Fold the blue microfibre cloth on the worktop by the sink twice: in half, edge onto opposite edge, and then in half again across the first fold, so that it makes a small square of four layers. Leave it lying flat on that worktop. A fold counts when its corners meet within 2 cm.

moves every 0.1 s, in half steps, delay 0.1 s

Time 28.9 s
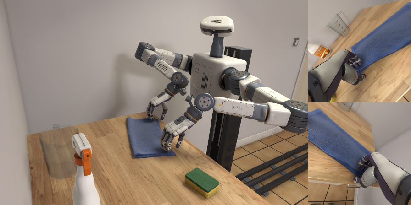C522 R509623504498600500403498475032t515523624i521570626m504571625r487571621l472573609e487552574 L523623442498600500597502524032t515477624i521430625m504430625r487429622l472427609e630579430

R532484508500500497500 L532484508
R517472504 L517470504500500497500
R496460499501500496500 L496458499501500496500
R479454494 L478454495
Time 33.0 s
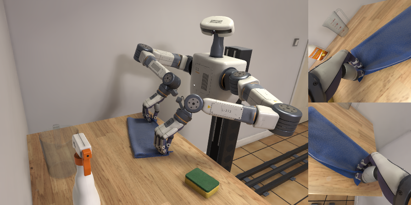C522 R499625501501600500403501475002t515535626i521552626m504552626r487550622l472550610e484555578 L512624439502600500597498524002t515465626i521449626m504448625r487451622l472448609e616583427

Rt500511497m500498499 Lt500491498m500501500
Rt501518495i499493498m500497498 Lt501484495i499507497m500502498
Rt502525492i499490496m500495497 Lt502477492i498510496m500503497
R500506500t502525491i499488495 Lt502476491i498512495m500504497
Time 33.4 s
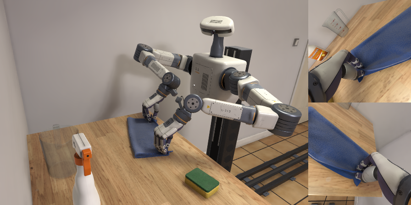C522 R499625501502600500403501475000t515535626i521551626m504550626r487547622l472549610e484555579 L512624439502600500597498524000t515464626i522449626m504450625r487453622l472451609e616583427

hold
Rt501525491
Rm501495498
R500506500t501520493i498494498m500499499r500503500l499503500 Lt502482494i499508497m501500499r500497500l499497501
Rt500505497i499507501m500509500r500511501l498511501 L501506498t501497497i500495500m500491501r500489501l498490501
R503506500t499492498i498518500m500518501r500520500l500519500 L504506498t500510499i500483500m500487500r499480500l499480500
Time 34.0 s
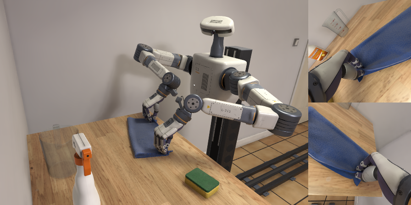C522 R499625501502600500403501475000t516535626i523550626m504550625r487548622l472551610e484555579 L512624439502600500597498524000t515463625i521449626m504449624r487452622l472449610e616583427

R504506501t499487499i500519500m500515500r500522501l500517500 L506506499t500514499i500481500m500483501r500478501l500482500
R506506502t500485499i499521498m500517500r500513499l501510499 L506506499t500516500i500481499m500483501r500487499l501490499
R506506502t500491500i499517498m500513500r500506499l501507499 L506506499t500509500i500485499m501485501r501494499l501493499
R506504502t500498500i498512498m501512500r500503499 L506506499t500502500i500489499m500489501
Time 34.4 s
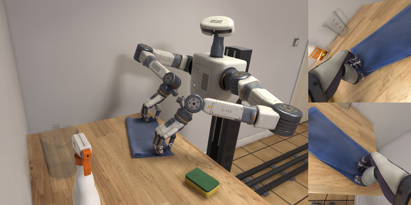C522 R500625501502600500403501475030t515524624i521569625m504568624r487570622l472569610e484555578 L513625439502600500597498524031t515477624i521431624m504432624r487430622l472431610e617583427

R507504501i499507499m501508501r500501500 L507506501i500493500l501497500
R507504501t500505500i500504501m500504501r500499500l500499500 L507506501m500496501
R507504501t501511499i500497502m500498501l500499500 L507506501t500499500i500499501m500498501
R507504501t501516496i500492501m500495500 L507506501i500501501m500500501
